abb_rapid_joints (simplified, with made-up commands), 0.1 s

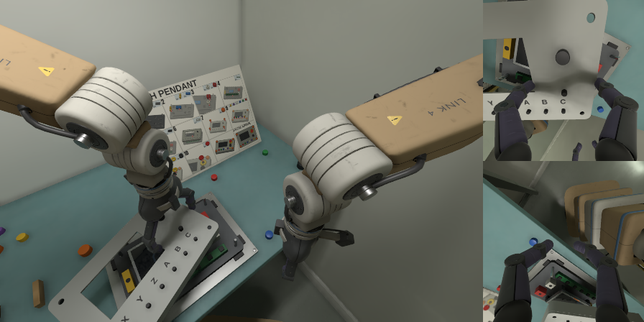R joints 108 2 -109 120 -66 6 36, 269 -82 101, 0 0 -100, -99 17 0, 32, tips 0 -25 146, 0 24 147. L joints 119 18 -119 124 -59 11 -12, 311 168 127, 1 0 -100, 91 -42 0, 96, tips 0 58 146, 0 -55 147. Torso joints 533. Base. Camera 100 6 564, 69 5 -72, 7 -100 0
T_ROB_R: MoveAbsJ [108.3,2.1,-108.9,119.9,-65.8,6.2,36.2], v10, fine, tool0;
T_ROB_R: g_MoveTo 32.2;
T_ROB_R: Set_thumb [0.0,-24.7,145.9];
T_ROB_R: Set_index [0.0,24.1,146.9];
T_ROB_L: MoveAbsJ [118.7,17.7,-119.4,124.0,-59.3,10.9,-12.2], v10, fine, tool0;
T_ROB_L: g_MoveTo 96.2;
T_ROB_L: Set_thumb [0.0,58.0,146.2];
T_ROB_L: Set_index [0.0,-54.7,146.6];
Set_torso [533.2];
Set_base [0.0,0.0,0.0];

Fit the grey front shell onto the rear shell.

T_ROB_R: MoveAbsJ [108.3,2.1,-108.9,119.9,-65.8,6.2,36.1], v10, fine, tool0;
T_ROB_R: g_MoveTo 32.3;
T_ROB_R: Set_thumb [0.0,-24.2,146.0];
T_ROB_R: Set_index [0.0,24.3,146.8];
T_ROB_L: MoveAbsJ [118.7,12.4,-119.9,117.0,-57.6,14.3,-22.7], v300, fine, tool0;
T_ROB_L: g_MoveTo 81.5;
T_ROB_L: Set_thumb [0.0,27.3,144.6];
T_ROB_L: Set_index [0.0,-8.8,139.5];
